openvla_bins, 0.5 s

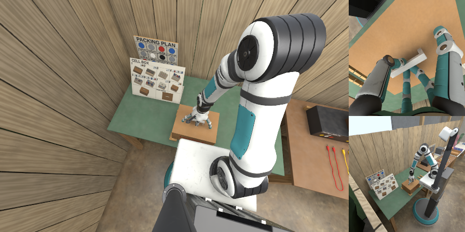R 150 27 867, -1 42 91, 26 -87 41, 13, tips 0 -15 146, 89 -29 145, 9 11 147, -9 11 146, -89 -29 145. Base. Camera 965, 0 -43 -90

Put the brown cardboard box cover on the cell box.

128 128 128 128 128 128 54 128 103 138 137 125 123 134 148 133 122 146 133 119 126 123 128 128 128
